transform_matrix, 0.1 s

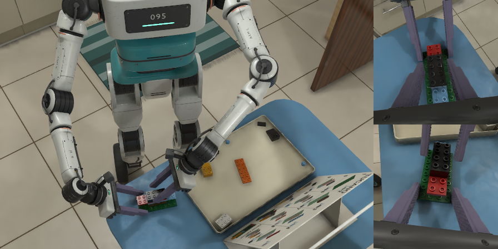R 549 -125 17, -5 73 -68, 100 7 0, 62. L 545 -72 71, 3 -59 -81, -100 -7 1, 44. Base. Camera 1241 -133 1462, -56 12 -82, 18 98 3
right matrix: -0.045 0.998 -0.048 0.549 0.680 0.066 0.730 -0.125 0.731 0.000 -0.682 0.017; gripper: 0.062
left matrix: 0.058 -0.998 0.034 0.545 -0.804 -0.067 -0.590 -0.072 0.591 0.007 -0.806 0.071; gripper: 0.044
base: 0.000 0.000 0.000

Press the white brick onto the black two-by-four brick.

right matrix: -0.046 0.998 -0.049 0.548 0.683 0.067 0.728 -0.125 0.729 0.000 -0.684 0.014; gripper: 0.052
left matrix: 0.056 -0.998 0.032 0.543 -0.807 -0.064 -0.587 -0.052 0.588 0.007 -0.809 0.083
